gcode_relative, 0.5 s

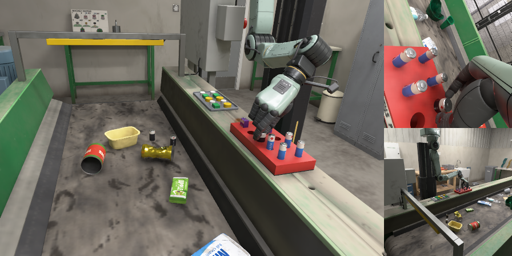R 252 423 256, 15 -28 -95, 87 49 -1, 18, tips 20 30 148, 20 83 150, 8 53 78, -13 50 71. Base. Camera 681 1050 590, -30 -86 -41, -95 30 5

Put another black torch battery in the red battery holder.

G91 G1 X1.0 Y0.3 Z10.0 A0.0 B0.0 C0.0 S20.4
M100 (thumb) -0.1 -0.5 1.0
M100 (middle) -0.9 0.0 7.4
M100 (ring) 0.1 -0.2 4.5
